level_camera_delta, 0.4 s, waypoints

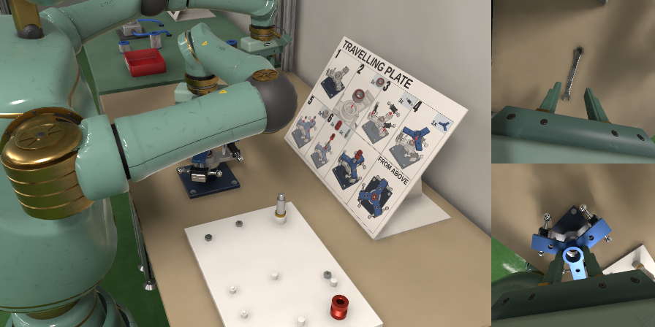R -90 537 905, 0 100 0, 99 0 -15, 35. L 44 546 1246, 0 100 -1, -86 0 -52, 44. Base. Camera 640, 0 56 83, 100 0 0

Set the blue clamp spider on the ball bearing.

R500504500500500500493 L499500500501501500500 B500500500
